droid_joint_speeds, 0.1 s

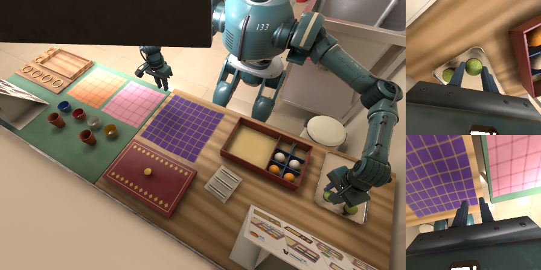R joints 89 65 -82 121 93 -96 56, 382 -265 122, 0 0 -100, 0 -100 0, 26. L joints 70 68 -66 72 81 -92 -39, 480 519 59, 0 0 -100, -65 -76 0, 37. Torso joints 304. Base. Camera 860 268 785, -44 -31 -85, -51 86 -5

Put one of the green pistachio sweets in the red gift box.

[0.00, 0.01, 0.00, 0.01, 0.00, 0.00, 0.00, 0.76, 0.16, 0.20, 0.15, 0.52, 0.08, -0.38, 0.32, 0.70, 0.000, 0.000, 0.000, 0.00]
